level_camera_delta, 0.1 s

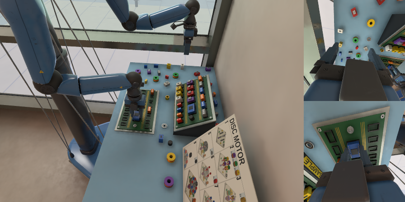R -81 723 612, 0 100 0, -99 0 11, 33. L 199 554 976, 0 100 0, -10 0 -99, 94. Base. Camera 761, 0 72 70, 100 0 0

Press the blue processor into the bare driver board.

R500504500500500500467 L500500500 B500500500
